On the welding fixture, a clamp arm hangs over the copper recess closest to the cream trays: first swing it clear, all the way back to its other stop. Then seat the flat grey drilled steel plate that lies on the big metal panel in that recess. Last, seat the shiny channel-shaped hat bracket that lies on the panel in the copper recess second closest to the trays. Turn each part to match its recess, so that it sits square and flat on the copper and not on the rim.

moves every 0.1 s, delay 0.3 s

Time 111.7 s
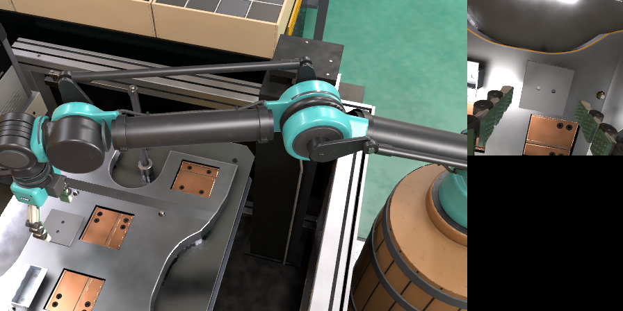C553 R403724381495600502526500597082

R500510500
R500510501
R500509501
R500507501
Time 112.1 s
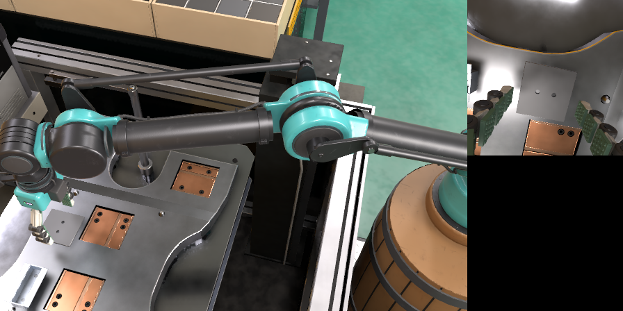C553 R403729381495600502526500597082

R500505500
R501503500
hold
hold
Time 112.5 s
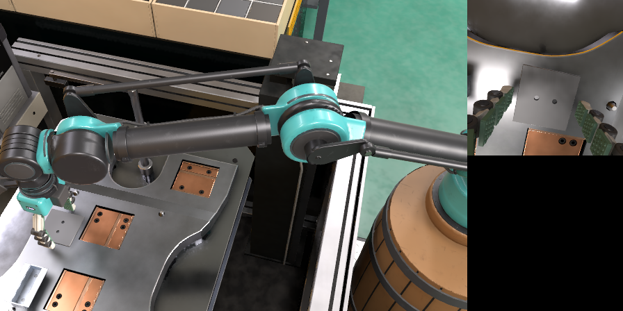C553 R402733381495600502526500597082

R501498501499500500481
hold
hold
hold
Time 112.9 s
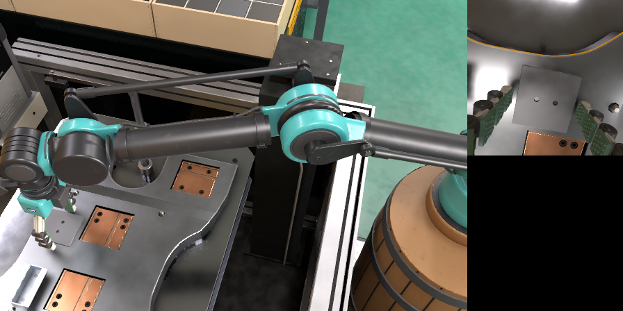C553 R402734381495600502526500597082

hold
R501498500
hold
hold
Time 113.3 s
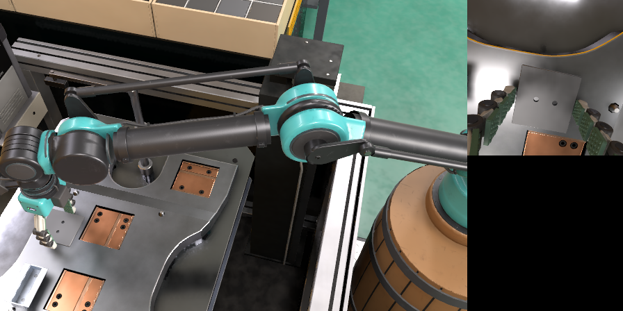C553 R402734381495600501526500597074

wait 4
R501493500
R502488500
R504483500
R506479501
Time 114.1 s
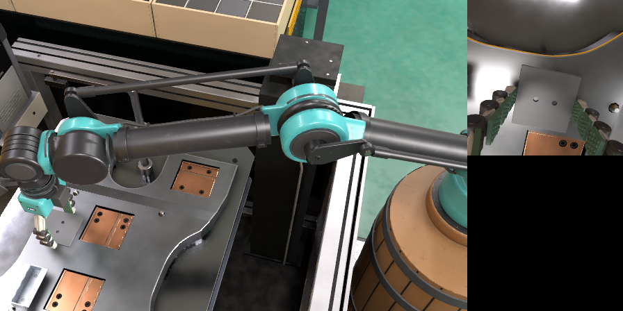C553 R402734381495600501526500597073

R510479501
R515481502
R521487503
R527492504
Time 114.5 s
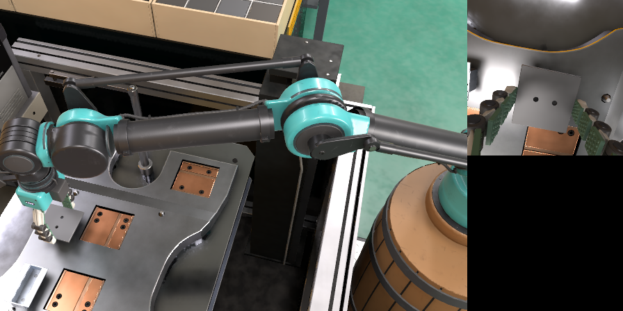C553 R404727381495600501526500597073

R530496505
R531497505
R531496504
R531496503
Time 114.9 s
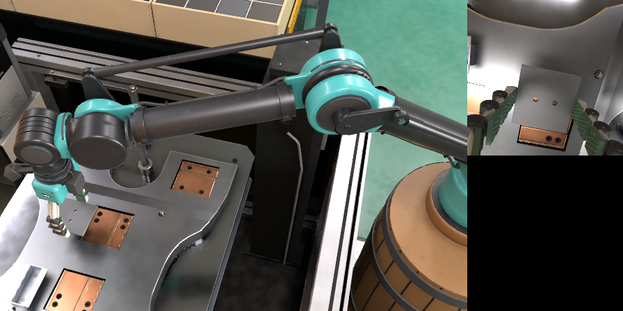C553 R413724382495600501526501597073

R531496503
R531497504
R532497504
R532497504
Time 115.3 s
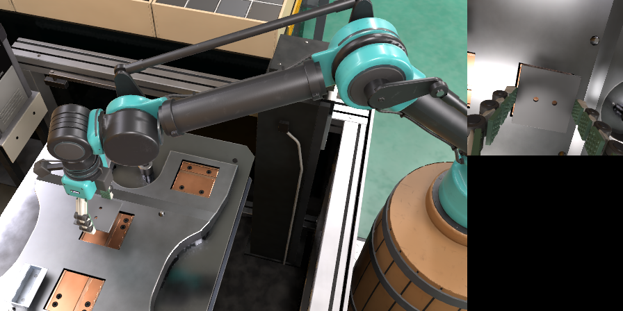C553 R426723384495600501526501597073

R531496504
R530496505
R529497509
R527498513
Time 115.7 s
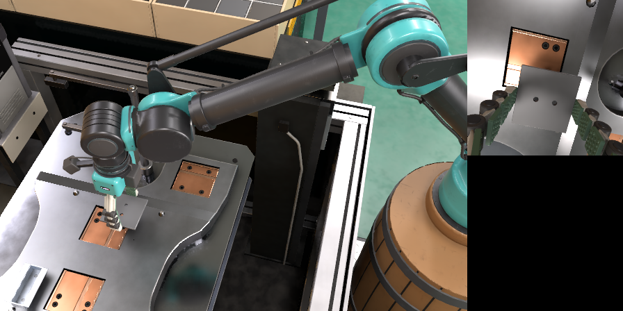C553 R440723386495600501526501597073

R524498518
R522498521
R521498523
R521498522
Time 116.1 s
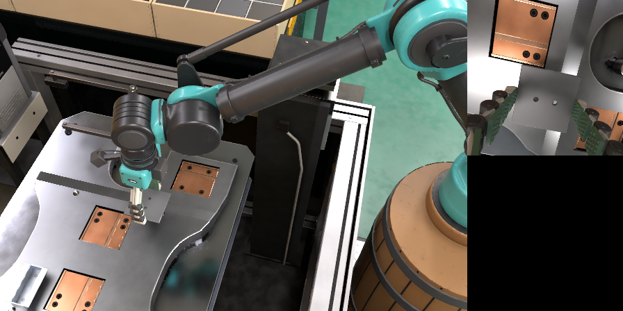C553 R451723390495600501526501597073

R521499523
R522500523
R522499523
R522499522
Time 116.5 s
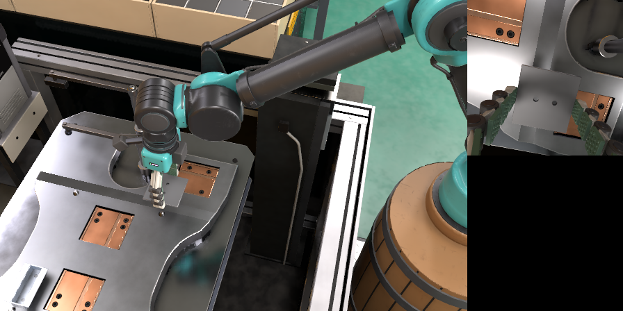C553 R460723400495600501526501597073

R519502520
R516505517
R512509512
R508511508
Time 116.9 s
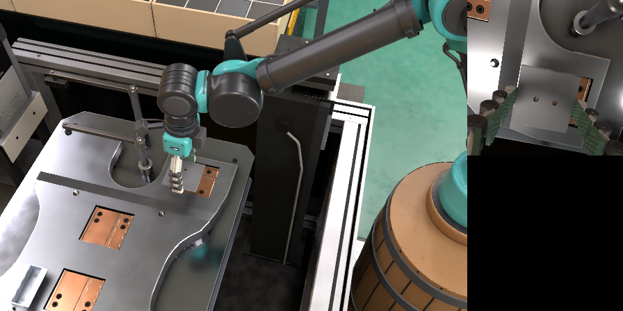C553 R469724410495600501526501597073

R504511504
R502508502
R501504500
R500500500
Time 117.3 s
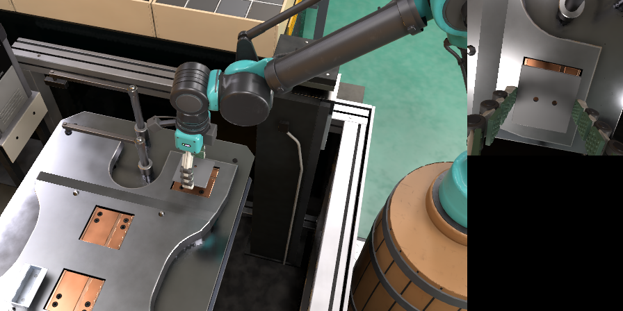C553 R473729415495600501526501597073

hold
hold
hold
hold
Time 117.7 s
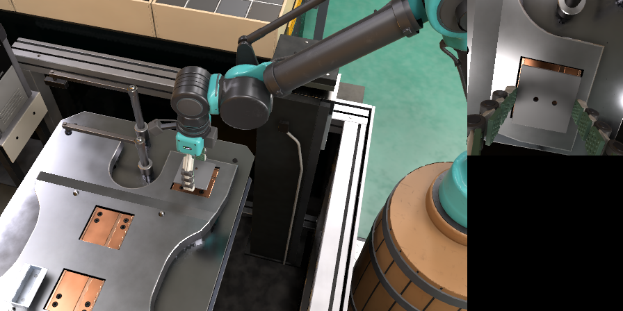C553 R473731415495600501526500597073

R501498499
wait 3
R500499500
R500502500
R501503501
R502503501
R502503500
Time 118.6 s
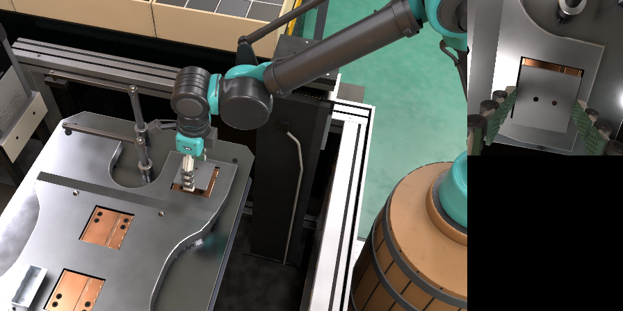C553 R473731415495600501526500597073

R501503500
R500502500
R500501500
R501500500
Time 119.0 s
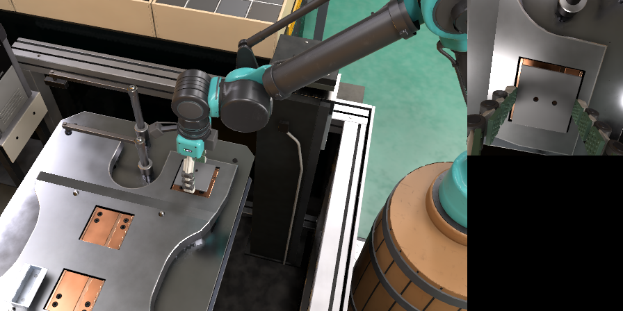C553 R473734415495600501526500597073

R501500500
R501500500
R501500499
R501500499
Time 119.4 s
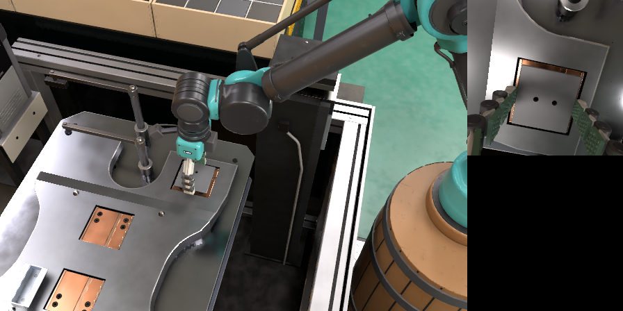C553 R473735415495600501526500597073

hold
R501498500
hold
hold
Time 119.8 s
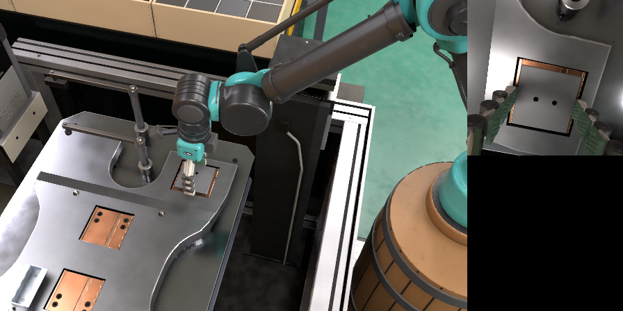C553 R473736415495600501526500597073

hold
hold
hold
R501498500500500500514
R500499500500500501507
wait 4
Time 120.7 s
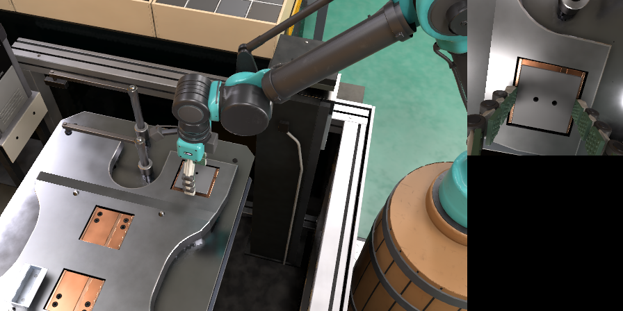C553 R473736415495600501526500597074

hold
hold
R501495500
R501492499
R501488499
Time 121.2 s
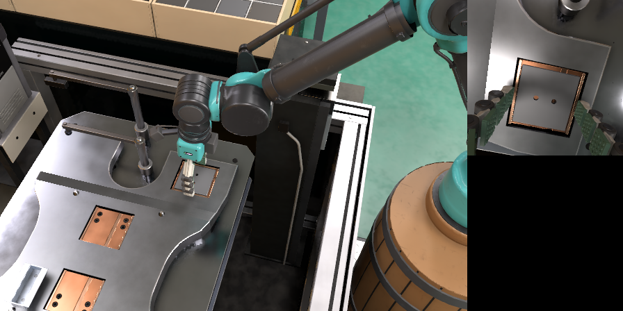C553 R473736415495600501526501597081

R501485500
R501482500
R500482500
R500487500
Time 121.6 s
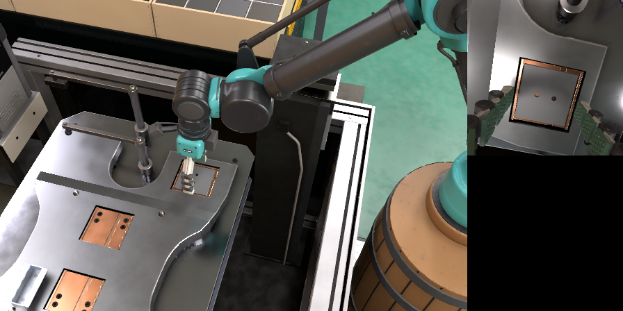C553 R473733415495600501526501597081

hold
hold
hold
R497496496
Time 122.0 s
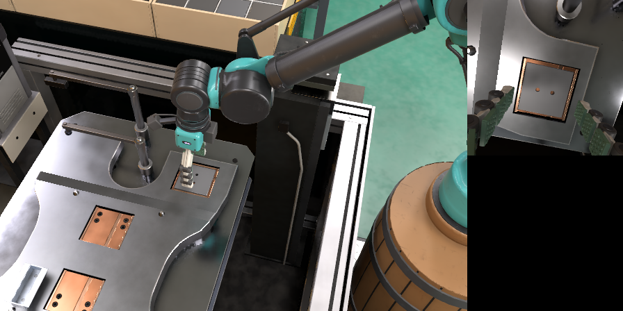C553 R473727415495600501526501597081

R493492491501500500503
R488488486501500501503
R484486482501500502500
R479485478500500503500
R476486474500500503500
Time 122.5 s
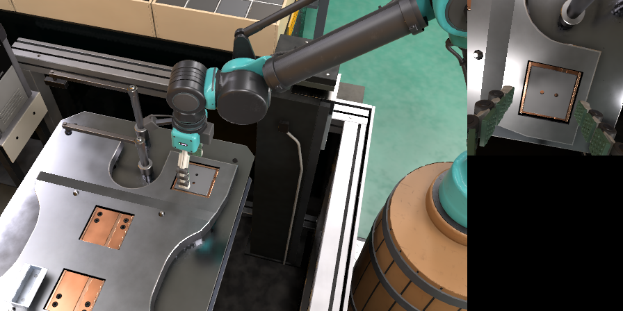C553 R471725413495600502526500597081

R473490473501500503500
R472495473501499503500
R472498474500499503500
R472498474500500503503
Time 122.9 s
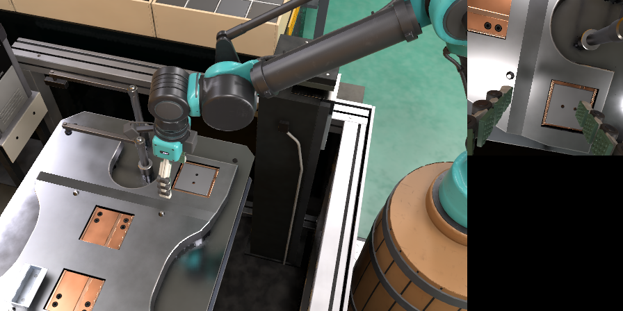C553 R461720403491600502526500596084

R472498474500500503500
R472499474501500504504
R472499474501500504500
R471498474
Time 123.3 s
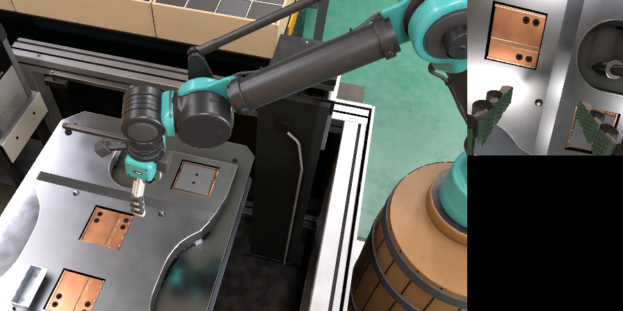C553 R449719391488599504526500597084

R470497474500500503500
R470497474500499504500
R471498474500499504500
R471499474501500503503
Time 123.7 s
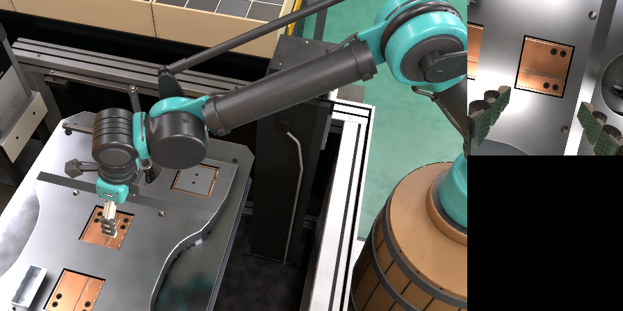C553 R436719380484599505526499597088

R470499474501500503500
R469500473500500504504
R470499474500500504500
R471498475500500504500
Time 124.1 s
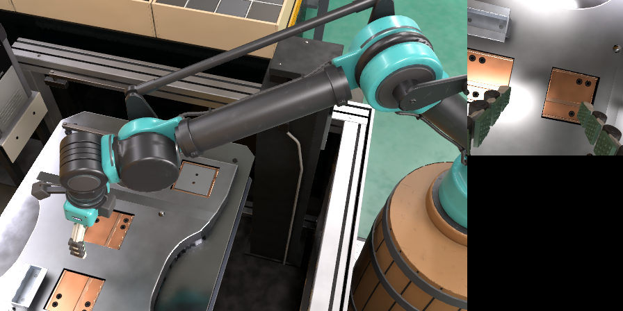C553 R423719368480598506525499597088

R471499475500499504500
R471502476501499503500
R474504478500500502500
R478505482
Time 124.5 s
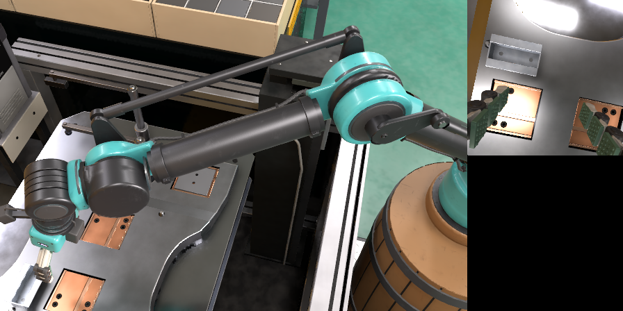C553 R410719357476597506525500597092

R483505488
R489504492
R495501497
R499499500500500501500
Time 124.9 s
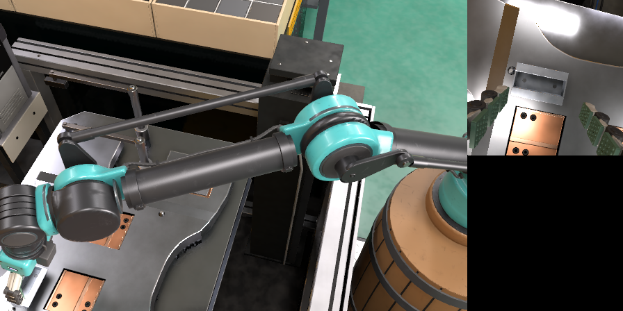C553 R399722348474596507525500597092

hold
hold
hold
hold
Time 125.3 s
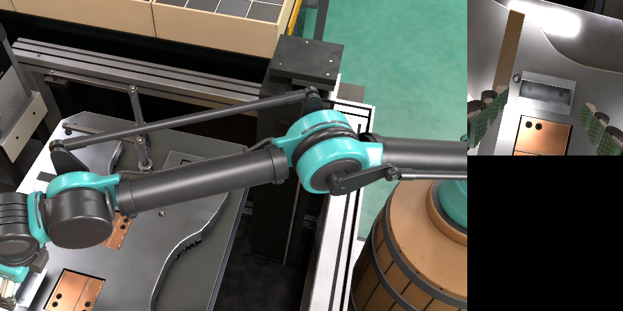C553 R396723346474596507525500597092

R502497501
R502497502
hold
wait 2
R501499501
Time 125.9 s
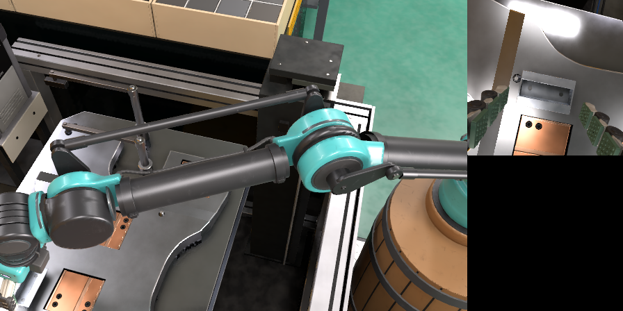C553 R397723346474596507525500597092

R500501501
R499504501
R499506502
R498509502
R498510502
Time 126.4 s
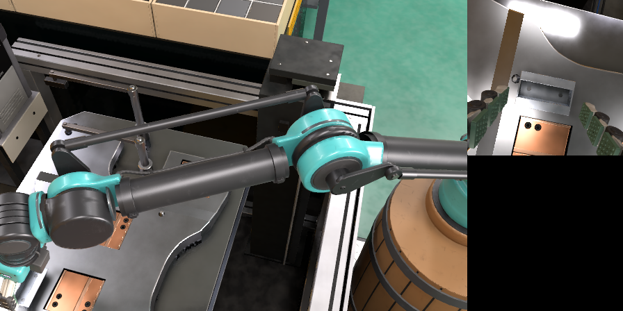C553 R396724346474596507525500597092

R498509501
R499507501
R500505501
R500502501
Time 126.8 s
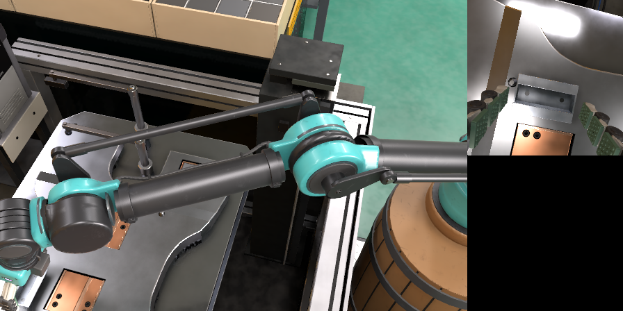C553 R395729347474596507525500597092

R500500501
R501498501500499500500
hold
R501497501500500500479
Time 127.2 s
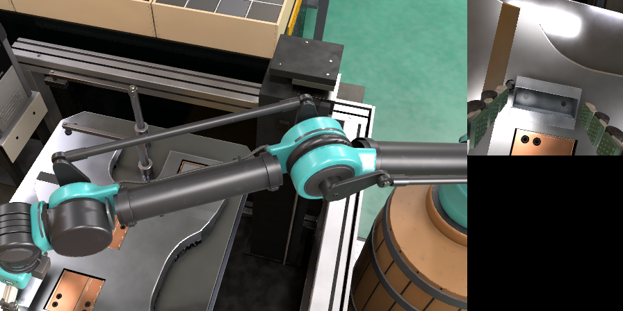C553 R394732347474596507525500597092

R501498501
hold
hold
hold
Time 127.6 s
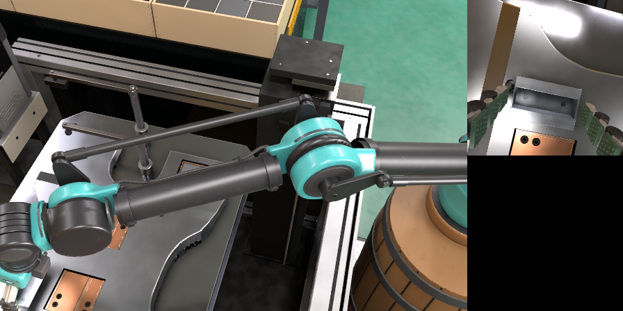C553 R394732347474596507525500597092

hold
hold
hold
hold
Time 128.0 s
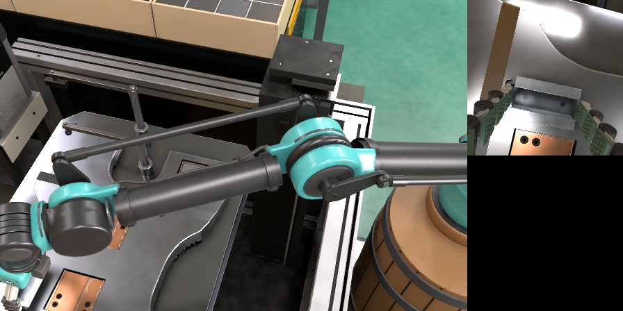C553 R394732347474596507525500597081

hold
R502493500
R503489501
R505484501
R507481503
R511482507
R514486512
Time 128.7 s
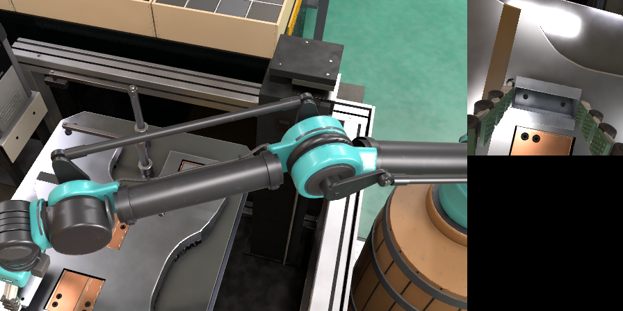C553 R395729347474596507525500597081

R516490516
R518494519
R519496520
R520497521500501500500
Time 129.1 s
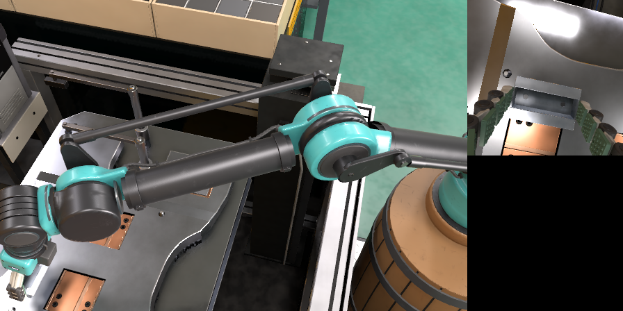C553 R399723351473596507525500597081

R520497522
R521496523
R520496522
R520497521
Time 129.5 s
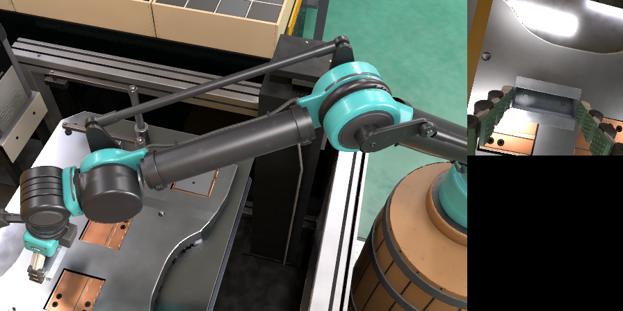C553 R407723359473596507525500597081

R520497521
R521496521
R521496520
R521497520
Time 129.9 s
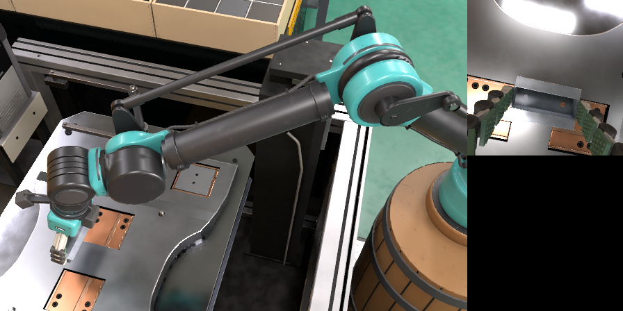C553 R415723369473596507525500597081

R518499519
R515502517
R512506512
R508509508
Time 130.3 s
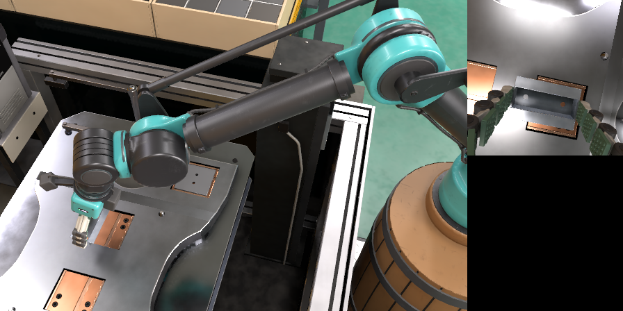C553 R424722377473596507525500597081

R504509504
R501507502500501500500
R501503500
R501500500
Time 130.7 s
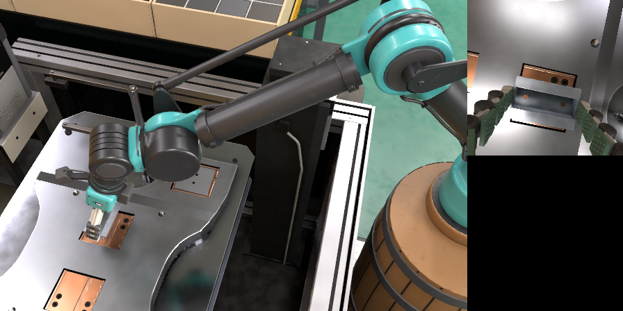C553 R428726382473596507525500597081

hold
hold
hold
hold
hold
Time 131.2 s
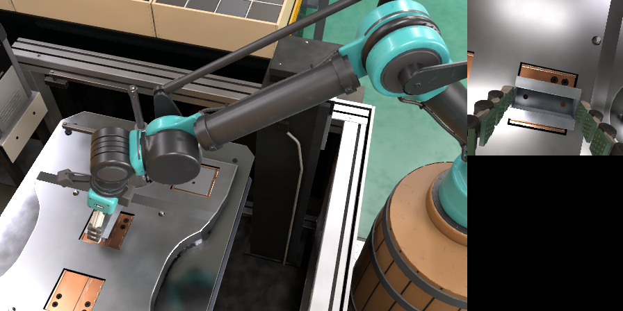C553 R427728382473596507526500597081

R501498499
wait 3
R501499501
R501502501
R501504501500499500500
R501504500
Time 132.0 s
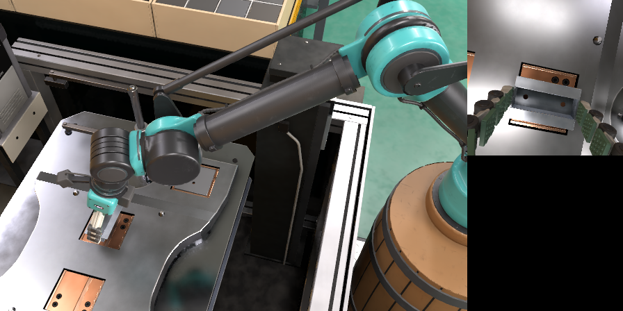C553 R427728382473596507526500597081

R501504500
R501503499
R501502500
R501501500
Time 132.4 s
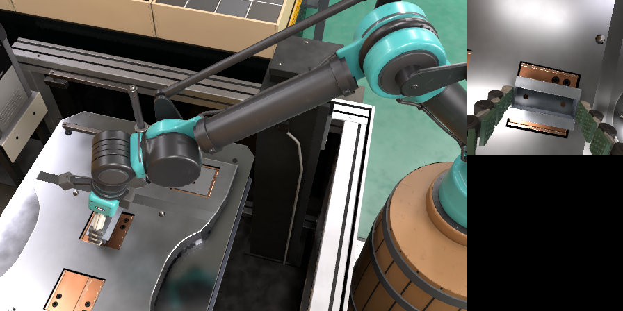C553 R427731382473596507525500597081

R502501500
R502500500
R501499501
R501499501
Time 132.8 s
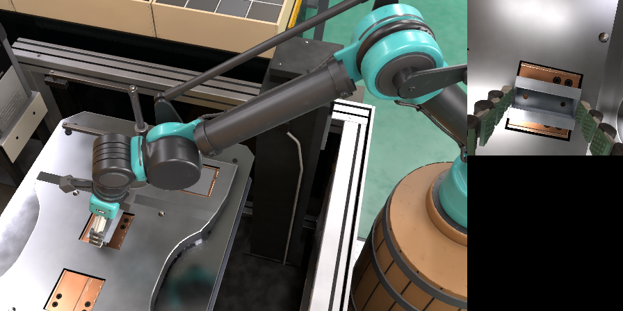C553 R427733382473596507525500597081

R501500500
R501498500
hold
hold
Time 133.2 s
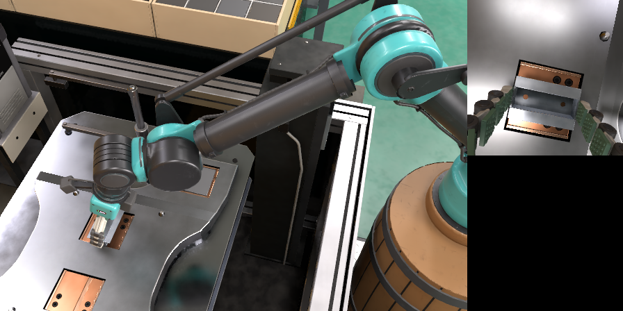C553 R428733382473596507525500597081

hold
hold
hold
R501498500500500500514
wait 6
R501495501
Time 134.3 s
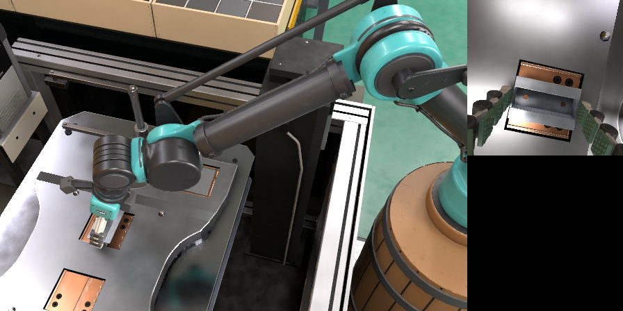C553 R428733382474596507525500597087

R502491501
R503485500
R505480500
R507476499
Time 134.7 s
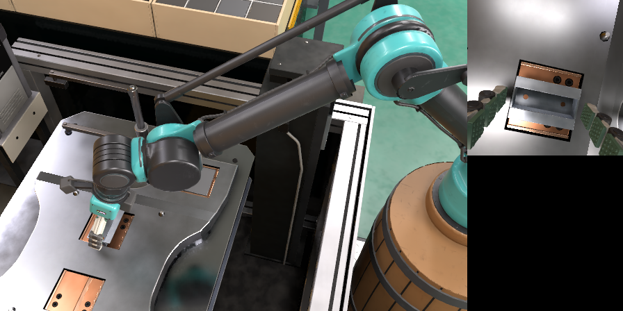C553 R428733382474596507525500597095

R509473499
R511472499
R513472501
R515474502
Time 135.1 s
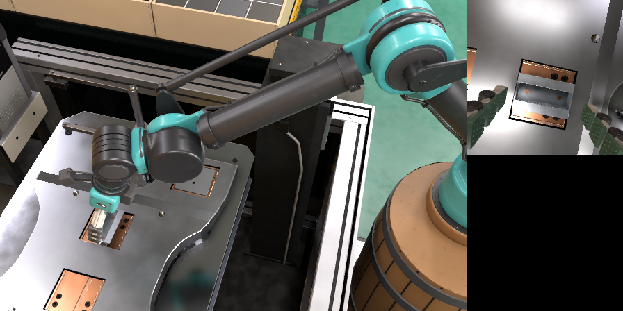C553 R429725382474596507525500597095

R516475502
R518475503
R518475503
R518475503
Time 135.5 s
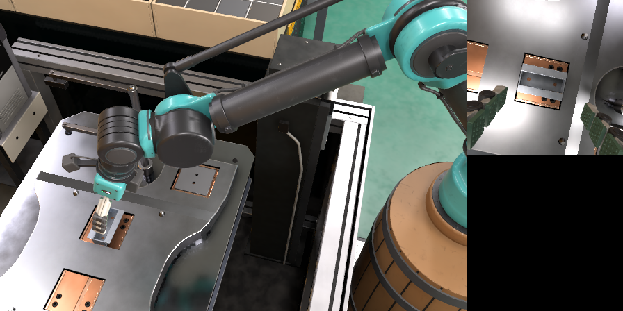C553 R434714382474596507525500597095

R518475503
R517476503
R515479502
R512484502
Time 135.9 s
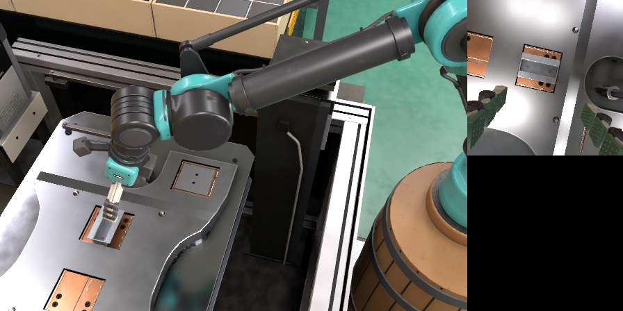C553 R442704383474596507525500597095

R509488501
R505492501
hold
hold
